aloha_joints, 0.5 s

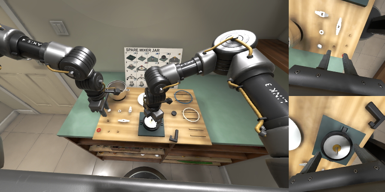R joints 99 1 -112 109 -66 2 71, 417 -22 79, 0 0 -100, -81 -59 0, 96. L joints 113 32 -119 130 -65 5 95, 416 223 145, 0 0 -100, -100 -1 0, 36. Torso joints 803. Base. Camera 128 4 615, 65 3 -76, 5 -100 0
[1.970, 0.553, -2.076, 2.264, -1.141, 0.084, 1.654, 0.32, 1.728, 0.017, -1.954, 1.908, -1.156, 0.029, 1.232, 0.87, 0.803, 0.000, 0.000, 0.000]

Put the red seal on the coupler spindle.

[1.966, 0.550, -2.077, 2.262, -1.140, 0.081, 1.655, 0.32, 1.849, 0.195, -1.910, 2.015, -1.195, 0.126, 1.315, 0.87, 0.804, 0.000, 0.000, 0.000]
